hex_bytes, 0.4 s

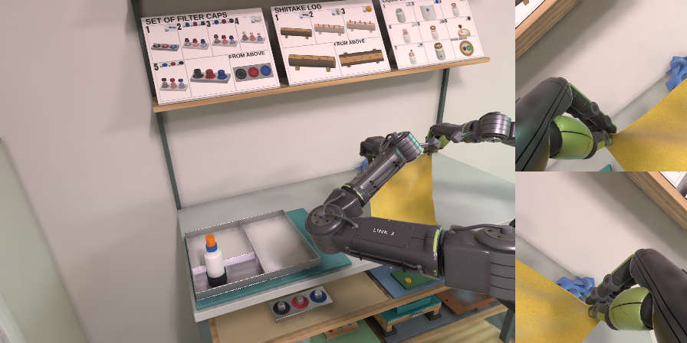R 535 432 1024, -18 88 45, -32 -48 82, 0, tips 15 42 125, 24 49 125, 6 50 127, -10 43 56, -22 42 51. L 332 432 960, -7 87 48, 11 49 -87, 0, tips 14 -43 125, 24 -50 125, 6 -48 125, -10 -43 56, -22 -42 51. Base. Camera 699, -4 41 91, 100 9 0

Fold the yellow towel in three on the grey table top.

7E48B5AD08237F07FAFFF80080080080080080080080080080080080080080080079E74EABB7C57FD7FFFFF800800800800800800800800800800800800800800800800800800
